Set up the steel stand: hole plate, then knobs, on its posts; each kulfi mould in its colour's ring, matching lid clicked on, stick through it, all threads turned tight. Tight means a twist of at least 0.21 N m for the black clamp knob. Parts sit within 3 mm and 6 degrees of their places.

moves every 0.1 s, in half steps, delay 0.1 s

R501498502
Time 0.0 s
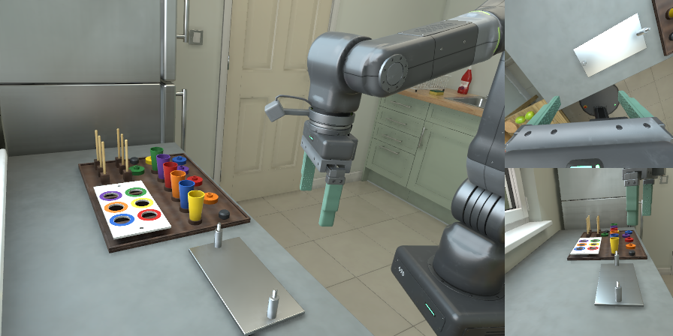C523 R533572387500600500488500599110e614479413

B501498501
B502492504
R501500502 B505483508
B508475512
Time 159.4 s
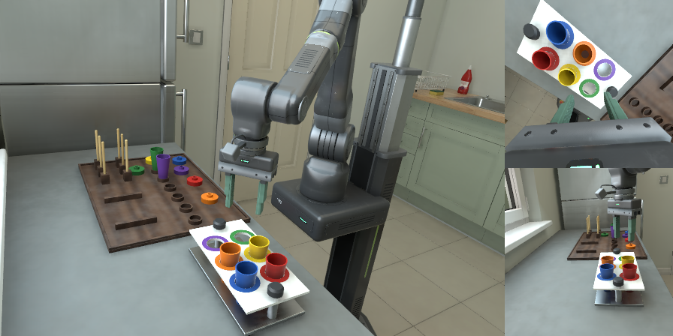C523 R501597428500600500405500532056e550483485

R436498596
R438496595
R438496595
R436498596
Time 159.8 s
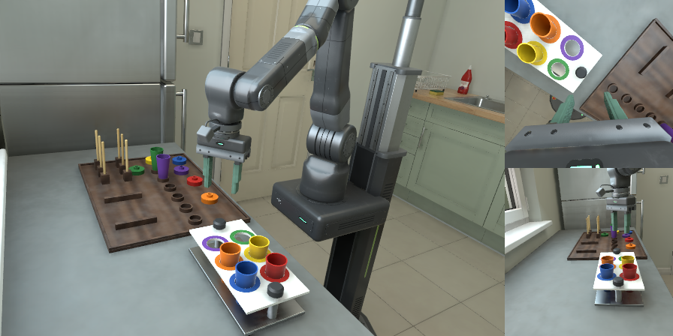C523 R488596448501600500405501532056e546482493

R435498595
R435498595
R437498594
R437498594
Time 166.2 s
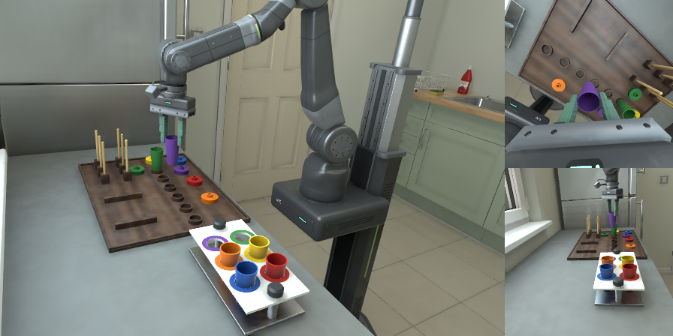C523 R456588488500600500405500532040e534483504

R551488402
R553490401
R552492404
R552492404
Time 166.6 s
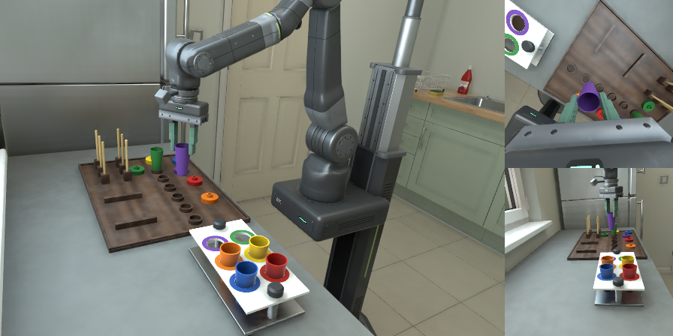C523 R467586467500600500405500532040e540482499

R551490402
R551490402
R549492403
R549492403
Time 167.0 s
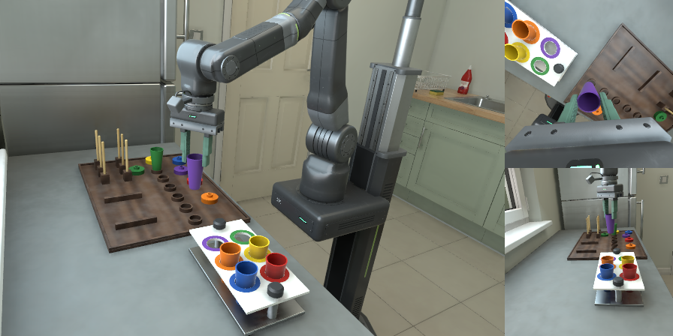C523 R477584445500600500405500532040e544482493

R549492403
R548496408
R545502415
R536512432
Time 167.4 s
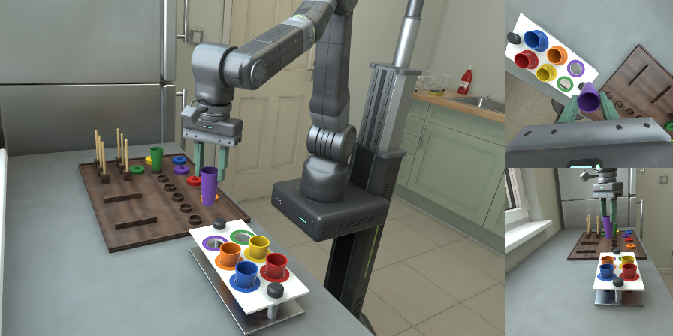C523 R487584425500600500405500532040e546484484

R528518449
R516520472
R507516489
R502510499
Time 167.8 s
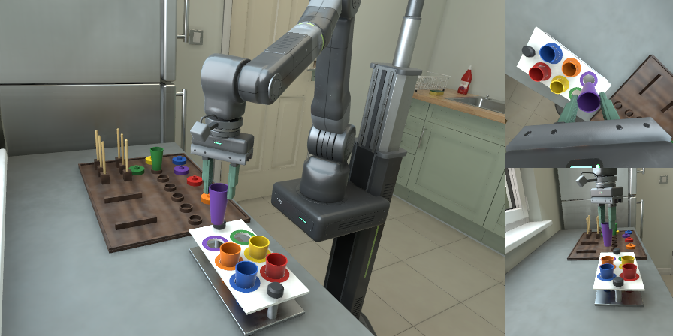C523 R491588417500600500405500532040e546486479

hold
hold
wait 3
R500498504
hold
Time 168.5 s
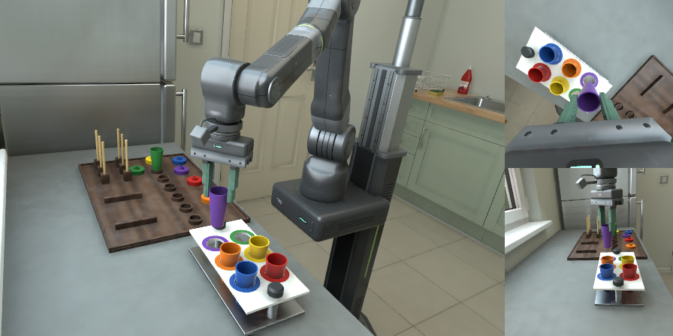C523 R491588418500600500405500532040e545487479

R500498504
hold
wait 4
R501510502
R501524502
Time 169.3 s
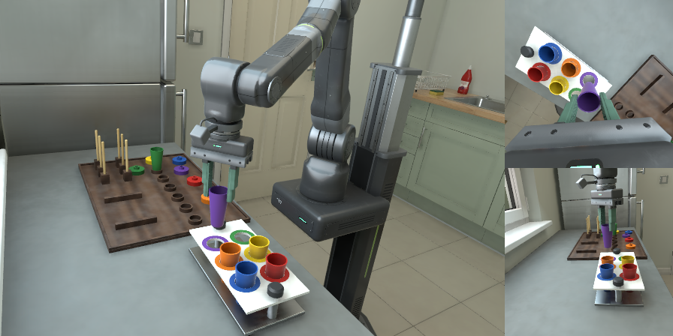C523 R491589418500600500405500532040e545487479

R501544502
R501562502
R501570502
R501564502
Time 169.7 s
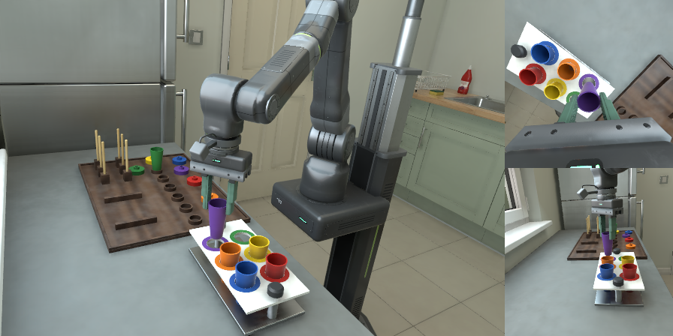C523 R491600418500600500405500532040e542490474

R502552503
R500540504
R499526503
R501514502
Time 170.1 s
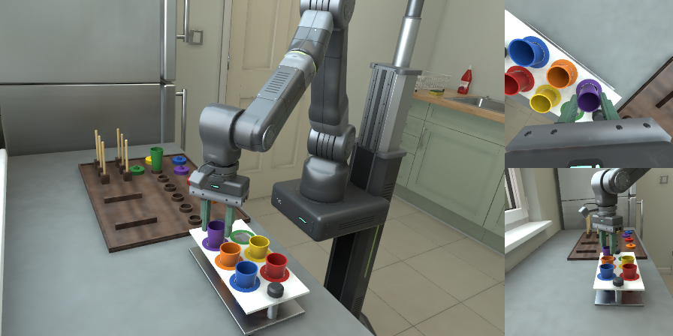C523 R491611418500600500405500532040e540493469

R501506502
R501500502500500500516
hold
hold
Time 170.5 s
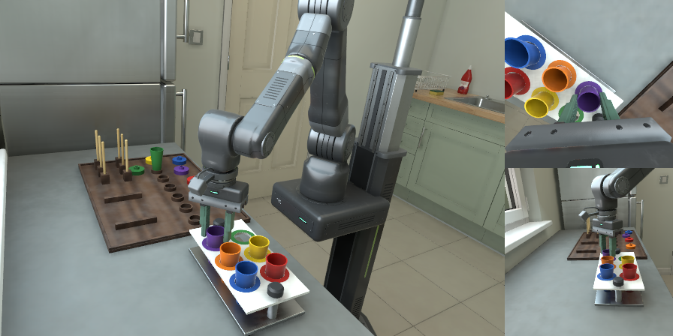C523 R491612418500600500405500532040e539493469

hold
hold
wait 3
R502488503
R500474504
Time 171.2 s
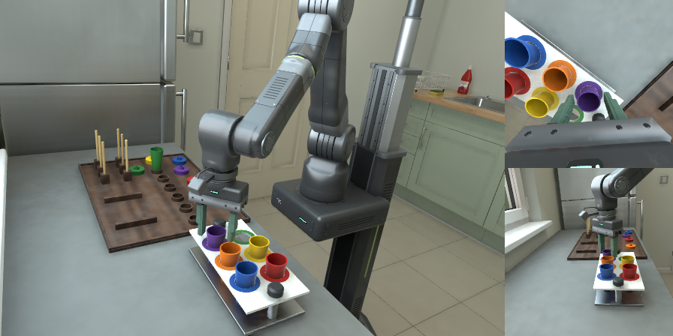C523 R491612418500600500405500532056e540493469

R496454512
R489442525
R476444554
R461458579
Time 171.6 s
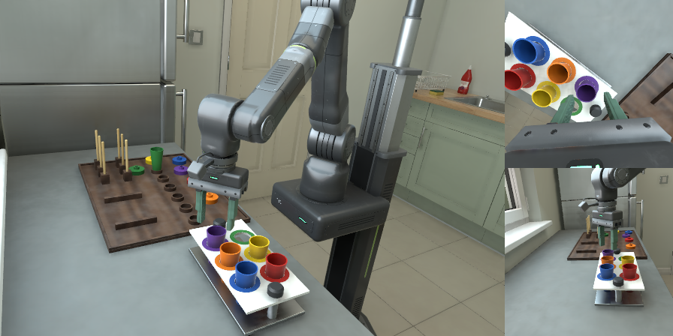C523 R488601423500600500405500532056e542488477

R453472593
R452484599
R451492601
R450496600
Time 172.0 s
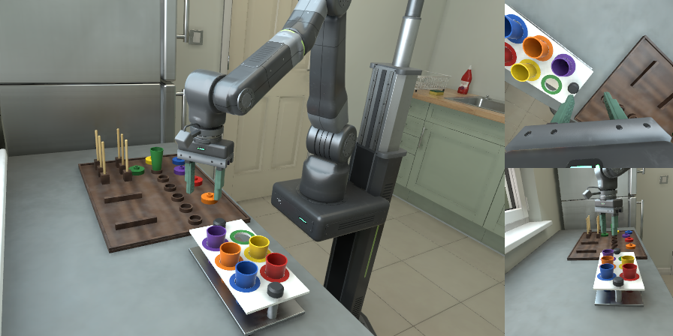C523 R479597441501600500405501532056e540485488

R452496599
R452498599
R450496600
R450496600
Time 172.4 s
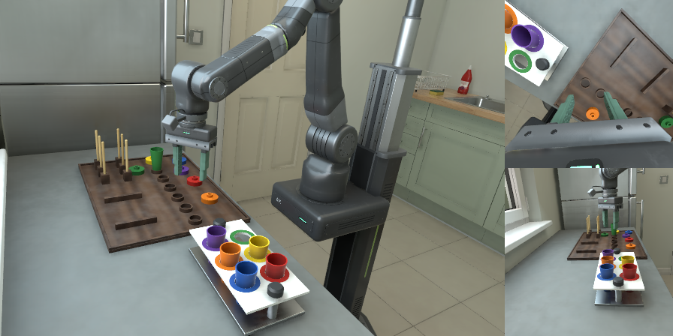C523 R468596463501600500405501532056e536484495

R452498599
R452498599
R449498598
R449496598
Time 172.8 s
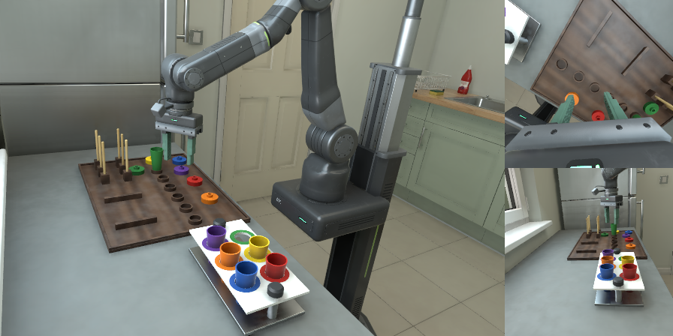C523 R456596487501600499405501532056e530485502

R452498599
R452498599
R452498599
R453498596
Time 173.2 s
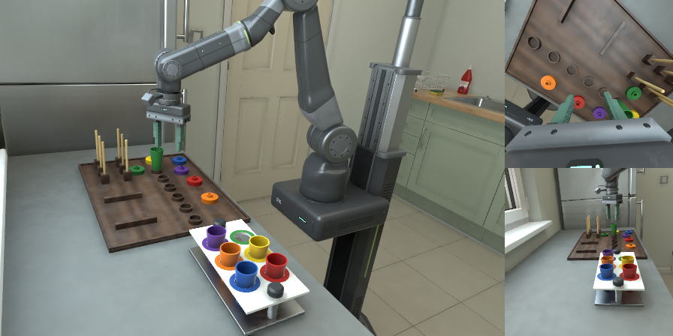C523 R446596505501600499405501532056e523487509

R455502592
R458506586
R467514569
R477522551
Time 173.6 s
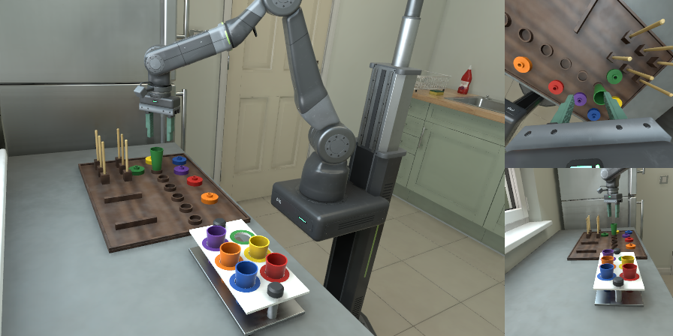C523 R437597525501600500405501532056e514491515

R487522529
R496516512
R501508502
hold
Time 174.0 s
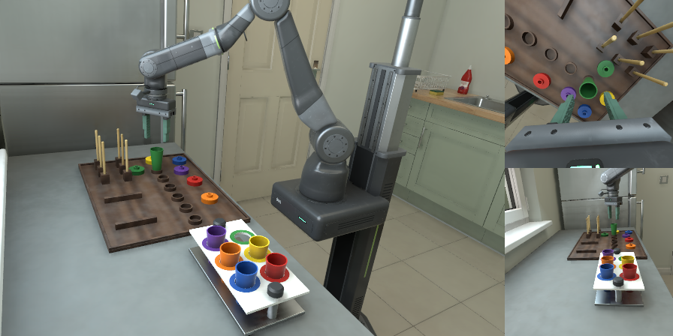C523 R434601530501600500405501532056e511493517

hold
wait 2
R503498498
R505498497
R505498497
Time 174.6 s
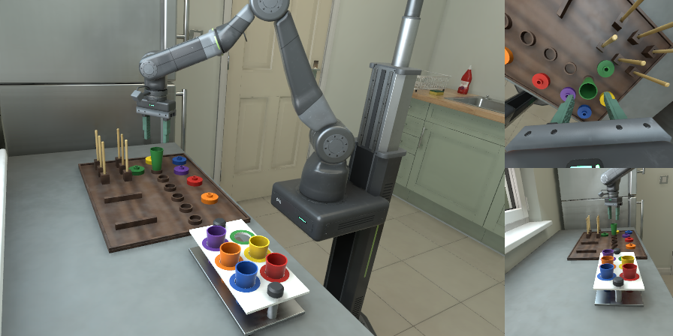C523 R434602530500600500405500532056e511493517

hold
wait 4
R502506499
R502516499
R503530498
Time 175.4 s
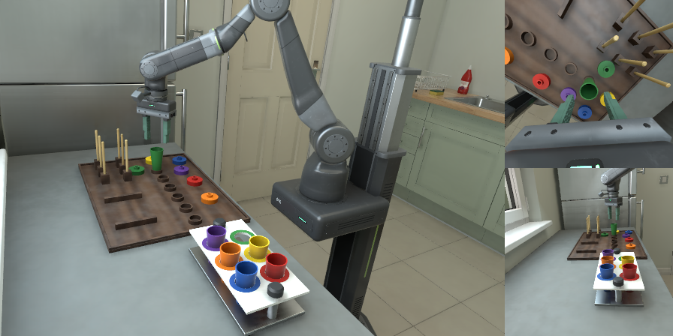C523 R434603530500600500405500532056e510493517

R503536498
R502536499
R502530499
R503518501
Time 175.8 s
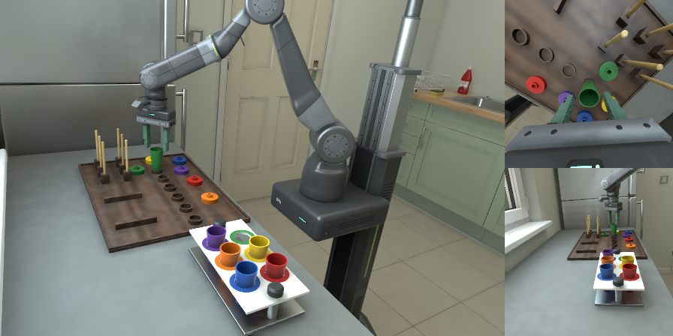C523 R434610530501600500405501532056e506496516

R503510501
hold
R503500498
R503498498500500500460
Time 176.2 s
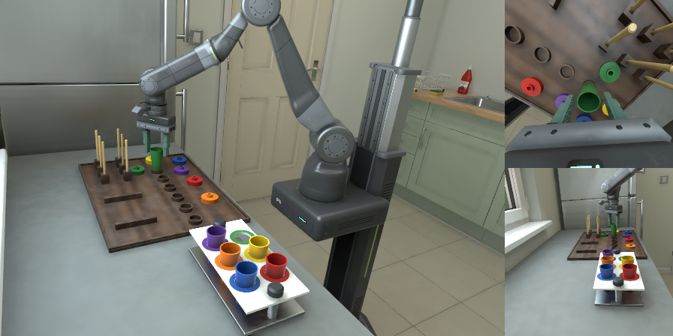C523 R434613530500600500405500532056e505497516

R502498499500500500460
R503498501500500500460
R503498501501500502460
R504498500501500502490
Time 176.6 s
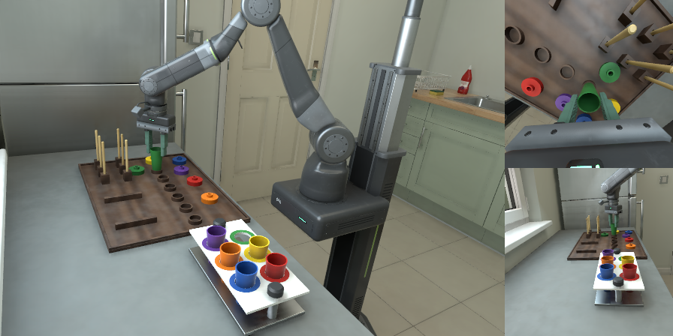C523 R434613530500600500405500532040e505496516

R503498498500500500490
R502498499500500500490
hold
hold
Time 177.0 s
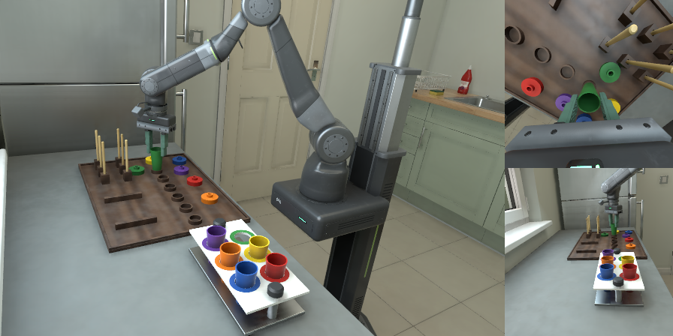C523 R434613530500600500405500532040e505496516

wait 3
R504486500
R504470500
R505444497
R508424490
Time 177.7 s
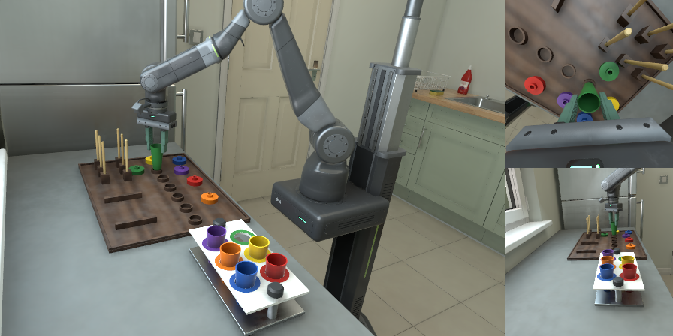C523 R434607530500600500405500532040e509494516

R524418467500498500500
R541424443500496500500
R554438423500494500500
R561456415499494498500
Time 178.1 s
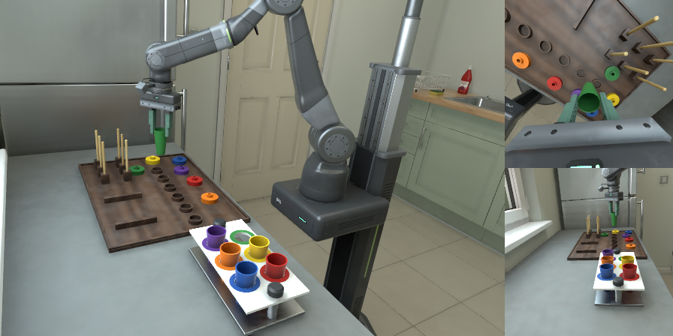C523 R442591519499600500404499529040e523487513

R565472410499494498500
R566480407499494498500
R567486406500492500500
R567490406498492501500
